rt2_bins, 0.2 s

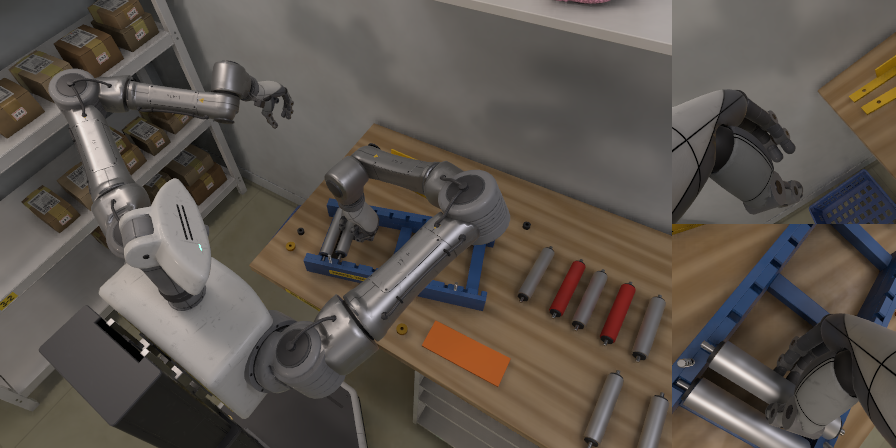R 482 -7 83, -17 50 -85, 27 -80 -53, 26, tips 15 29 134, 26 71 136, 7 71 135, -11 45 61. L 621 323 222, 0 0 -100, -100 0 0, 30, tips 15 -27 134, 26 -74 135, 7 -74 135, -11 -43 71. Base. Camera -41 -505 1103, 41 43 -80, 59 -80 -12

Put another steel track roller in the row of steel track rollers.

0 128 125 146 127 127 128 228 128 128 128 128 128 128 128 128 128 128 129 127 128 128 128 128 128 128 179 128 128 128 128 128 128 128 128 128 128 128 128 128 128 128
